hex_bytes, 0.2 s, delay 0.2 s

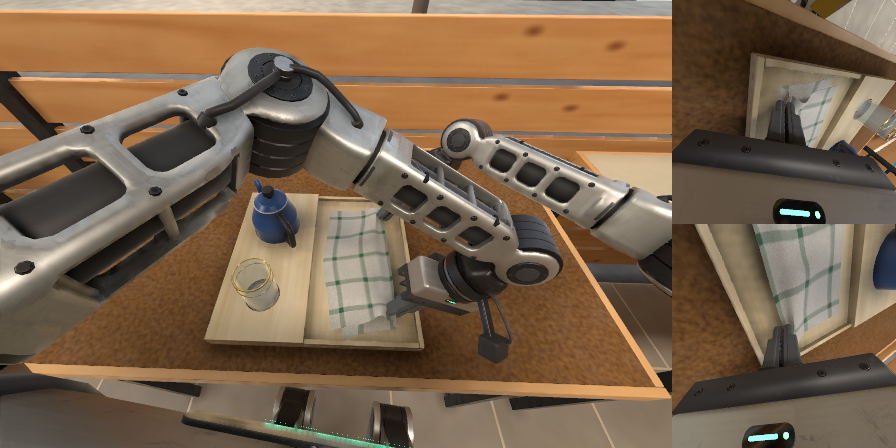R 106 420 363, -48 88 2, -88 -48 3, 2. L 100 421 157, -48 88 2, -88 -48 3, 2. Base. Head 9 52. Camera 452, 0 78 62, 100 0 0

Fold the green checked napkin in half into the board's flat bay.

7F88378047FD806800DEF80B82A7FE8008077E8DF9800800800800800
